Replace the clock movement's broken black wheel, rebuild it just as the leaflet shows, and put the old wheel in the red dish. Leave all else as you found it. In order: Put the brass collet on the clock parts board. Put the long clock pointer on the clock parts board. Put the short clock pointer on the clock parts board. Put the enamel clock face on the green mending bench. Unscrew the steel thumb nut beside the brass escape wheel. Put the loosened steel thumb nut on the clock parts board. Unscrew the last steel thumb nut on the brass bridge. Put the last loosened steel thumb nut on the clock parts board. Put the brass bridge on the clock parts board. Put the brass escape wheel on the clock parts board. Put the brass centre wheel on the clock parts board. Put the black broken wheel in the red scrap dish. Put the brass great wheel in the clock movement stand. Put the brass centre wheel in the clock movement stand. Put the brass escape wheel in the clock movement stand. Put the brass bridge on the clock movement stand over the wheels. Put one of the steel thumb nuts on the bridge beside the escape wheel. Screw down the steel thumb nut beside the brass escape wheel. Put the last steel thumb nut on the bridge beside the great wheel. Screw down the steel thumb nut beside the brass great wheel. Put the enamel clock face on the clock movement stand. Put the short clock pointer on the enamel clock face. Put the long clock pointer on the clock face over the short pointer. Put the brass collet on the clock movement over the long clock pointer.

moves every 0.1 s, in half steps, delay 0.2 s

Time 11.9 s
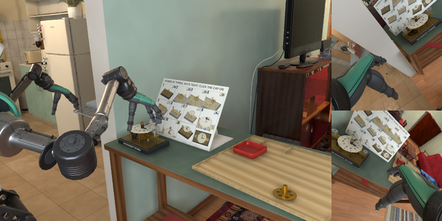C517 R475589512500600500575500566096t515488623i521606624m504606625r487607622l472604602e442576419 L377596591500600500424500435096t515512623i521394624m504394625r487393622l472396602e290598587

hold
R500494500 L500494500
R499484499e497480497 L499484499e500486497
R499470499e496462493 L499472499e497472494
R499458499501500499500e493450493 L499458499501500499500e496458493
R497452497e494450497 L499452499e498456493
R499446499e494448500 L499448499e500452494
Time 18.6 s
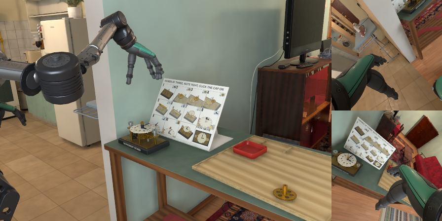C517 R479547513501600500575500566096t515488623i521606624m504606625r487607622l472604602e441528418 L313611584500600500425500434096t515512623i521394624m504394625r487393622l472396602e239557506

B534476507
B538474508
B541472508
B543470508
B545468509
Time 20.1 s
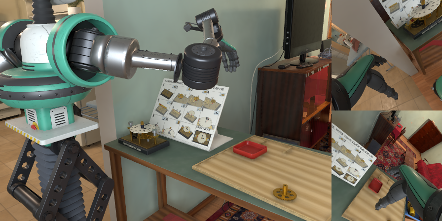C517 R552548538500600500569500573096t515488623i521606624m504606625r487607622l472604602e521528439 L380611594500600500431500427096t515512623i521394624m504394625r487393622l472396602e312557509

B512491502
B507495501
hold
hold
hold
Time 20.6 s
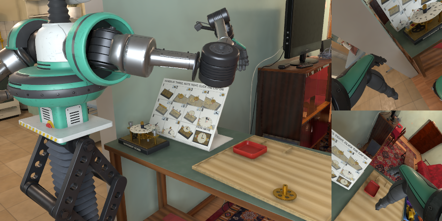C517 R561548541500600500568500574096t515488623i521606624m504606625r487607622l472604602e532528443 L388611595500600500432500427096t515512623i521394624m504394625r487393622l472396602e322557510

hold
hold
E498502
E483519
E459547
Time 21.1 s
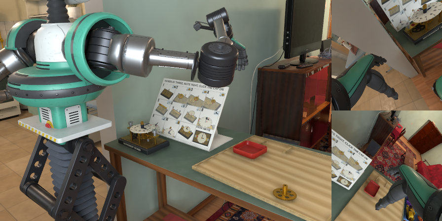C517 R560548541500600500568500574096t515488623i521606624m504606625r487607622l472604602e532528443 L388612595500600500432500427096t515512623i521394624m504394625r487393622l472396602e322557510

E436573
E427582
E439568
hold
hold
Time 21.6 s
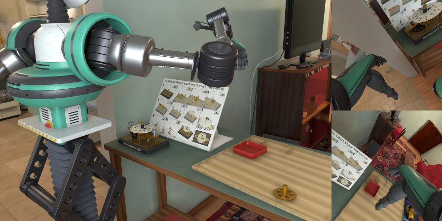C517 R560548541500600500568500573096t515488623i521606624m504606625r487607622l472604602e532528443 L387612595500600500432500427096t515512623i521394624m504394625r487393622l472396602e322557510

hold
hold
hold
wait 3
Ri498500500m500488501r500494501l500499500
Ri496500500m500457488r500467498l502482507
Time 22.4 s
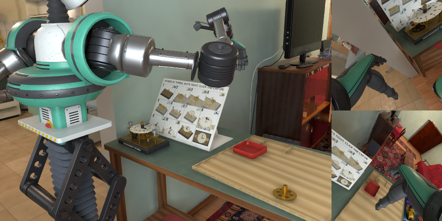C517 R560548541500600500568500573096t515488623i521606624m504606625r487607622l472604602e532528443 L388612595500600500432500427096t515512623i521394624m504394625r487393622l472396602e322557510

Ri495500500m502442464r502439474l505451500
Rm502458455r502446453l507438474
Ri498500500m502482467r504472453l505458454
Rl503485462
Rm500498493r500499492l500501483
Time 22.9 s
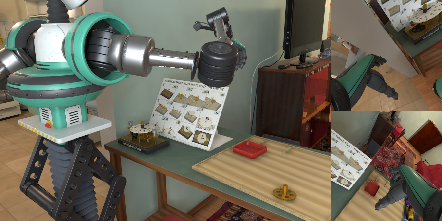C517 R560548541500600500568500573073t515488623i516604624m505548592r489546596l476553601e532528443 L388612595500600500432500427096t515512623i521394624m504394625r487393622l472396602e322557510

Rr500500498l500502495
R499500502m500500497r500500498l500501497
R494502506502500504500r500500496l501500497
R482508515507502511500
R468514528511502520500
